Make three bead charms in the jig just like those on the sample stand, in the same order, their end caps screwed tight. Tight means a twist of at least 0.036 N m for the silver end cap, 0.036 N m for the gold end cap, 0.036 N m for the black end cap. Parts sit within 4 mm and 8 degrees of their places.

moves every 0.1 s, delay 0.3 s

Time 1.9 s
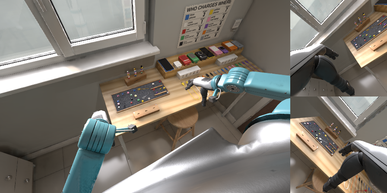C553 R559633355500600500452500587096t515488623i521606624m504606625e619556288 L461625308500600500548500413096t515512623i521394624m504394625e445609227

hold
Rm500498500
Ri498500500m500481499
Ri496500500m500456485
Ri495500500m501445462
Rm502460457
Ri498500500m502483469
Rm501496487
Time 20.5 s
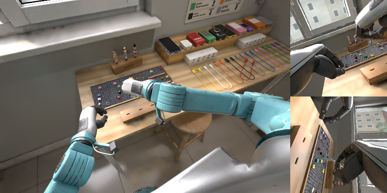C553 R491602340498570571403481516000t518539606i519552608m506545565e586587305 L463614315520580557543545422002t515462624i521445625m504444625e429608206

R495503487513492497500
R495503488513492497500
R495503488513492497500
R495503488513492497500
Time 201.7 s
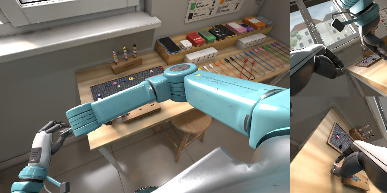C553 R466625317517599501489500599010t515529625i515564626m506544575e528573319 L430614301511559580517578440002t515462624i521445625m504444625e422602177

Rt500506500i500494500
Rt500506500
Rt500506500i501493500
Rt500505500i501493500
Rt500502499i501496499
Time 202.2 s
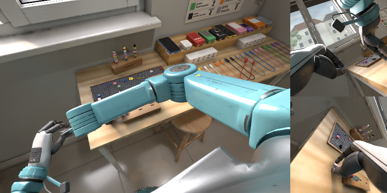C553 R465625317517599502489500599006t515532625i515562626m506544575e528573319 L430614301511559580517578440002t515462624i521445625m504444625e422602177

R500501500t500506498i501493497m500500498
Rt501509497i502491496m500500497
Rt501509497i501492497m500500497
Rt501510497i501492498m500500497
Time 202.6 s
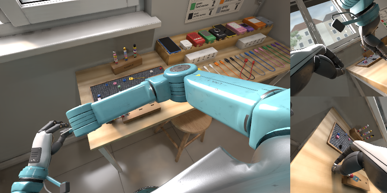C553 R465625317517599502489500599001t515535625i516558627m506544574e528573319 L430614301511559580517578440002t515462624i521445625m504444625e422602177

Rm500500497
Rm500500497
hold
Rm500500497
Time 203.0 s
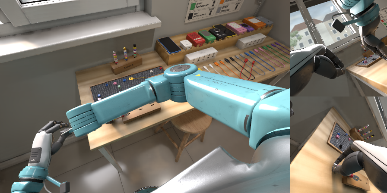C553 R465625317517599502489500599000t515536625i516557626m506544571e528573319 L430614301511559580517578440002t515462624i521445625m504444625e422602177

hold
hold
Rm500500497
hold
